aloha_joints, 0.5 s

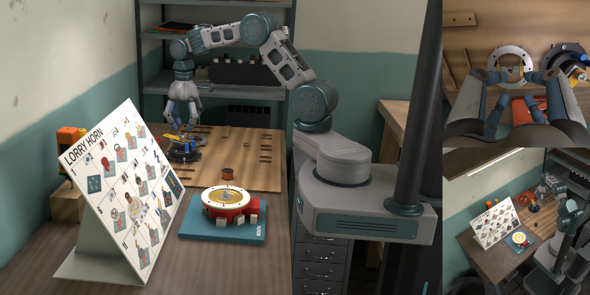R joints 62 -38 37 77 0 66 -67, 562 -337 83, 0 0 -100, 73 68 0, 52, tips 0 -35 157, 35 0 157, 0 36 158, -35 0 157. Torso joints 581. Base. Camera 260 1147 582, 11 -93 -36, -99 -12 2
[1.082, -0.657, 0.652, 1.341, -0.006, 1.146, -1.165, 0.32, 0.000, -0.035, 0.157, 0.035, 0.000, 0.157, 0.000, 0.036, 0.158, -0.035, 0.000, 0.157, 0.581, 0.000, 0.000, 0.000]

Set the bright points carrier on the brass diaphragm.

[1.110, -0.668, 0.646, 1.377, -0.007, 1.115, -1.204, 0.23, 0.000, -0.028, 0.156, 0.025, 0.000, 0.155, 0.000, 0.026, 0.156, -0.025, 0.000, 0.155, 0.581, 0.000, 0.000, 0.000]
